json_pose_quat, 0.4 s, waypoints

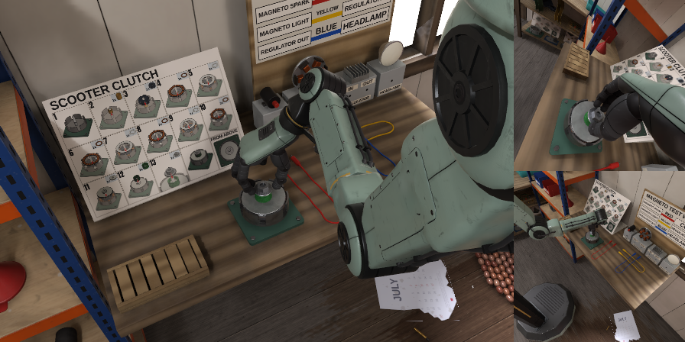R 567 -168 105, 0 0 -100, 61 79 0, 36, tips 19 29 149, 30 84 150, 8 84 150, -13 49 80. Camera 29 248 856, 56 -41 -72, -64 -76 -6
{"arm": {"position": [0.567, -0.168, 0.105], "rotation": [0.002, 0.322, 0.947, -0.001], "gripper": 0.036, "thumb": [0.019, 0.029, 0.149], "index": [0.030, 0.084, 0.150], "middle": [0.008, 0.084, 0.150], "ring": [-0.013, 0.049, 0.080]}}

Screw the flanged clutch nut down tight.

{"arm": {"position": [0.568, -0.167, 0.105], "rotation": [-0.003, -0.026, 1.000, 0.002]}}
